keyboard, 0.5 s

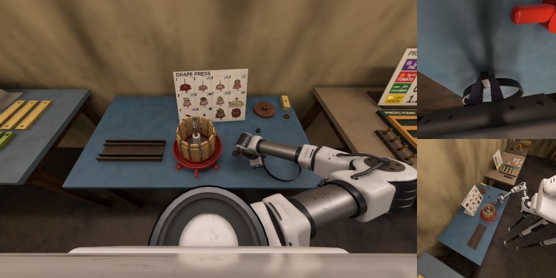R 267 682 332, 52 85 0, 0 0 100, 16. Base. Head 0 54. Camera 1465, 0 81 58, 100 0 0

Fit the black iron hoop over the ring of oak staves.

> r36 l4 x16
